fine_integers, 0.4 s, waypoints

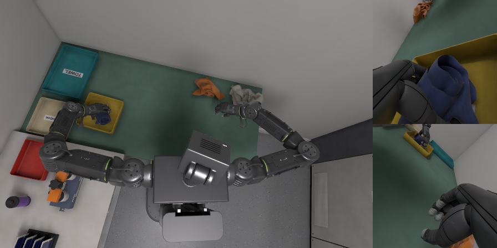R 408 -213 133, 7 16 -98, 38 91 17, 22, tips 13 22 105, 18 57 105, 4 57 105, -10 57 102, -23 59 92. L 427 450 27, 4 -6 -100, -46 88 -7, 81, tips 13 10 103, 18 -89 104, 3 -89 105, -10 -90 102, -23 -85 87. Base. Camera 6 103 1213, 30 -11 -95, -2 -99 11
40795,-21272,13281,6105,30323,2656,2241,1275,2165,10459,1770,5653,10543,358,5679,10508,-1030,5710,10212,-2290,5906,9210,42728,45014,2723,-7411,30300,-1101,8060,1266,1028,10303,1803,-8897,10430,324,-8935,10516,-1036,-9024,10201,-2263,-8522,8714,0,0,0

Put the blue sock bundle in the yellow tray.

40769,-21290,13287,6105,30324,2661,2258,1268,2161,10417,1773,5685,10550,387,5713,10509,-1030,5732,10213,-2291,5922,9211,42943,43795,11339,-7983,30140,-1224,8060,1274,1015,10307,1810,-8965,10408,332,-8909,10574,-1001,-8971,10224,-2315,-8742,8528,5,4,-1
